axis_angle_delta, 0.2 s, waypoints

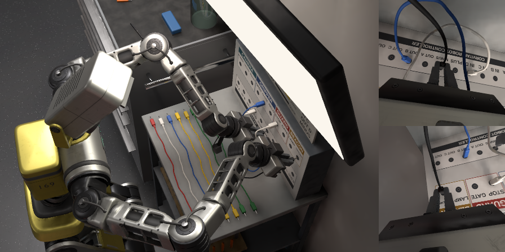R 617 -195 210, 74 7 -66, -10 100 0, 12. L 599 -21 109, 74 8 -67, -10 99 0, 12. Base. Camera 123 -915 1603, 15 54 -83, 96 -28 -1

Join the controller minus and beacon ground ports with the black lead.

right position: 1.2 0.1 0.0; rotation: 0.20 -0.98 0.07 0.6; gripper: 0.0
left position: 1.2 0.1 0.0; rotation: 0.21 -0.98 0.03 1.0; gripper: 0.0
base: 0.0 0.0 0.0
